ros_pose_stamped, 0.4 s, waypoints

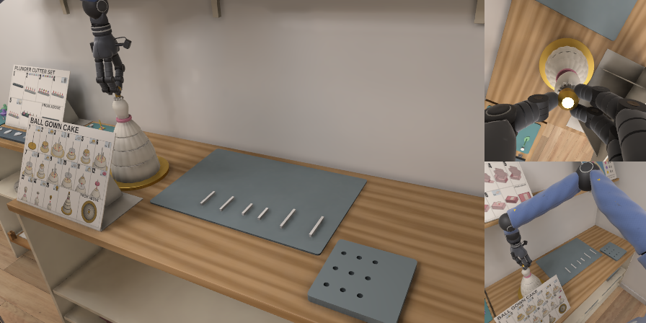R 799 14 333, 0 0 -100, -93 -36 -1, 17, tips 0 -20 174, 15 22 177, -15 18 176. Base. Camera -150 -1113 788, 72 49 -49, 52 -85 -10
pose: {position: {x: 0.7990, y: 0.0145, z: 0.3334}, orientation: {x: -0.826, y: 0.564, z: -0.001, w: 0.003}}
gripper: {position: 0.0170}
thumb: {thumb_x: 0.0000, thumb_y: -0.0198, thumb_z: 0.1745}
index: {index_x: 0.0152, index_y: 0.0216, index_z: 0.1769}
middle: {middle_x: -0.0152, middle_y: 0.0180, middle_z: 0.1762}
base: {forward: 0.0000, left: 0.0000, turn_left: 0.000}

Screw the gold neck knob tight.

pose: {position: {x: 0.7993, y: 0.0100, z: 0.3334}, orientation: {x: -0.535, y: 0.845, z: 0.001, w: 0.006}}
gripper: {position: 0.0022}
thumb: {thumb_x: 0.0000, thumb_y: 0.0055, thumb_z: 0.1622}
index: {index_x: 0.0152, index_y: 0.0000, index_z: 0.1687}
middle: {middle_x: -0.0152, middle_y: -0.0003, middle_z: 0.1690}
base: {forward: 0.0000, left: 0.0000, turn_left: -0.001}
